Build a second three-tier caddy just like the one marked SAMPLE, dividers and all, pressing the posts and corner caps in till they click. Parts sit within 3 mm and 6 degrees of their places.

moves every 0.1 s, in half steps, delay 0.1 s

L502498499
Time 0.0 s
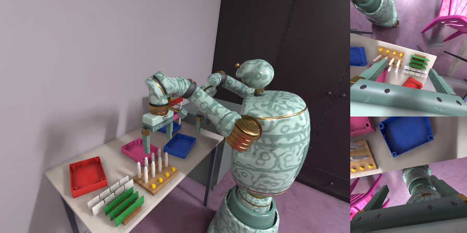C525 R544617461501600500558499581110e574558527 L488590380500600500442500418110e516554443

L503498498500498500500
R502498499 L507492490497492500500
L517480476496480501500
L528466460493468500500
L542454448490454500500
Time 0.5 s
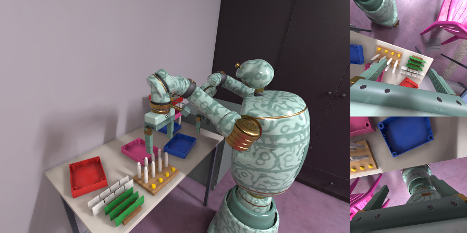C525 R544617461501600500558499581110e574558527 L491587376500600497451498413110e516554442

L556444440488440501500
L575436437486426500500
L592430437483414500500
L610428444483402500500
L625426455482390503500
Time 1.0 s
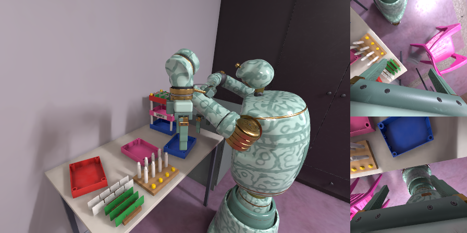C525 R544617461501600500558499581110e574558527 L509571360505599486516485402110e511549433

L636426474481382504500
L641432498480374502500
L641438522480366502500
L633446548481364504500
L619456570479362505500
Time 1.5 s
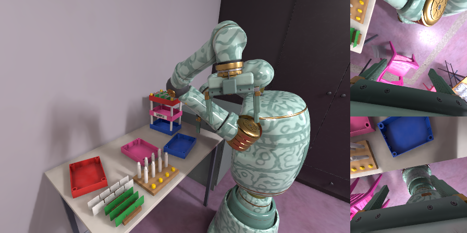C525 R544617461501600500558499581110e574558527 L546552358520596482595476480110e504545416

L597466588478362503500e483498428
L573474603480362502500e488498432
L548482608481366504500e490500434
L523490609480372502500
L503500601481382501500
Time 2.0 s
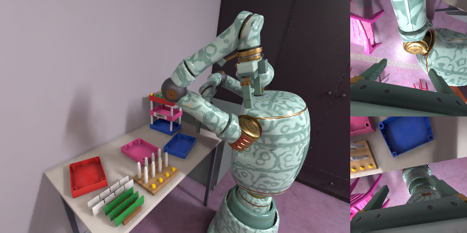C525 R544617461501600500558499581110e574558527 L567544383530595496546490588110e501543398

R500500500 L485506592484390502500
L474508580486402500500
L469510566486414500500
L466512552488428501500
L469512539491442501500
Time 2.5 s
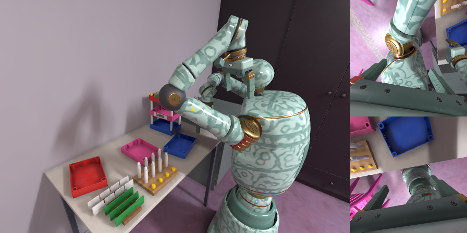C525 R544617461501600500558499581110e574558527 L562546405527596506457506590110e499545384

L475510527493456500500e502506472
L483506517496472501500
L493502507498486501500
hold
hold
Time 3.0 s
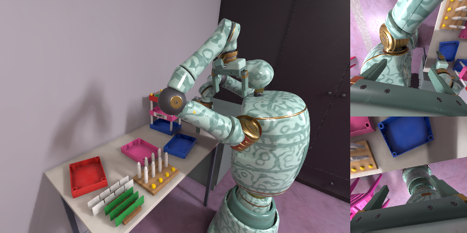C525 R544617461501600500558499581110e574558527 L557548411525596509432511573110e499547378

hold
hold
R510496517500506500500 L489514505500502500460
R521494539500512500500 L475530510503502500460
R530492562500520500500 L461546518503504500460
R537490577500526500500 L452560522501504502460
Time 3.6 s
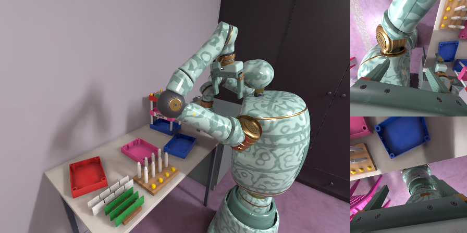C525 R546616465501600500562500578110e577558531 L554552412525596510433510574080e498550377

R543488587500530500500 L444568525501504502466
R547488597502532499500 L441572527503506500500
R546490600502534499500 L439574529504506502500
R548492598502534499500 L439574529504506502500
R550492597500534497500 L439576529504506502500
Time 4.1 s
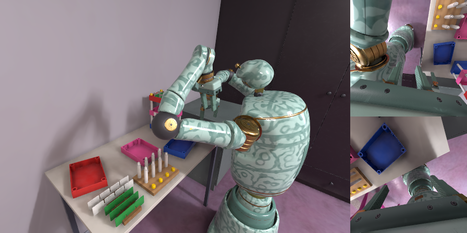C525 R556614490500600500581500558110e596557551 L539571419526596511437508577036e495565367

R551490596500536497500 L438576530502506503500
R553486595502538499500 L439576531502506503500
R553484595502538499500 L439574531505506504500
R555482594502536499500 L438574530505506504500
R553478592502536499500 L438574530504506502500
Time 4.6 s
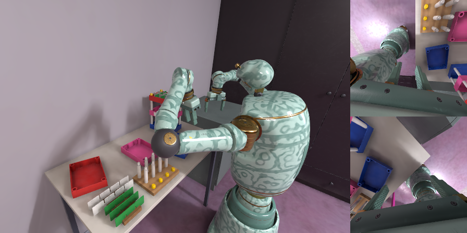C525 R570611516500600499596500528110e625560563 L522592427525596512442506581036e496577361

R553476592502536499500 L438576530504506502500
R553474595502536499500 L436578531504506502500
R556474593500534497500 L438578530504504502500
R559474590500532497500 L438578530504504502500
R557474587502532499500 L437578528504506502500
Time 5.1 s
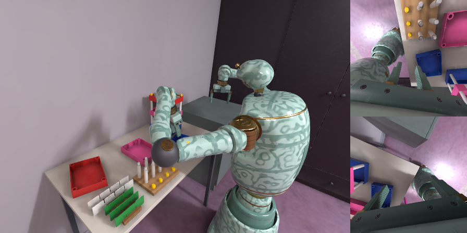C525 R584605541500600499600500495110e652564564 L505613435526596513447503585036e495586361

R553472580502530499500 L437576528504506502500
R545476566502520499500 L442570529502504503500
R533482550502510499500 L451558528502502503500
R519488526 L463544521502502503500
R507494507500502497500 L475534513
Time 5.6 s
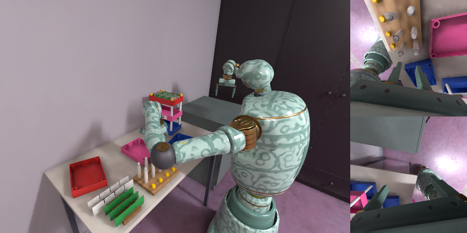C525 R597598561499600499597500474110e665569561 L490632442526595514451501587036e494593367

L487518507
hold
hold
hold
R500500500 L500498500
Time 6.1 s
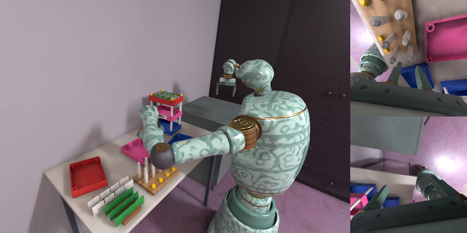C525 R598598562500600499596499473110e665568561 L486637444525596514451500587036e493594368

hold
hold
L500496500
hold
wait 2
L503520498
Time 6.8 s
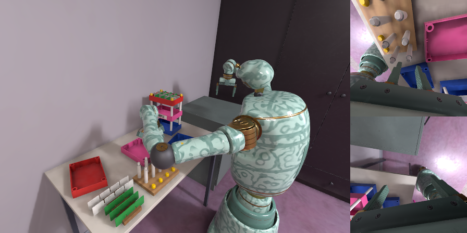C525 R597598562500600499596499473110e665568561 L486637444525596514451500587036e493594369

L505542497502500499500
L502560496
L499568498
L499558498
L500538497
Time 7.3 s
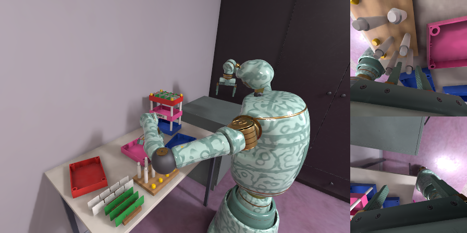C525 R597598562500600499596499473110e665568561 L486649444526595515451500587036e495600368

L502520499
L502506499
hold
L502498499500500500464
hold
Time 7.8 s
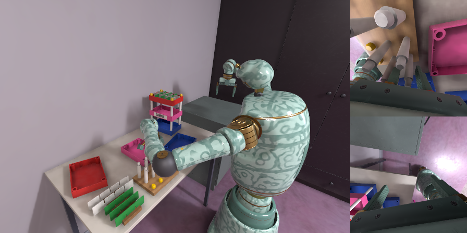C525 R597598562500600499596499473110e665568561 L486655443526595515451499587036e495602367

hold
hold
hold
hold
L500482500
L504466502
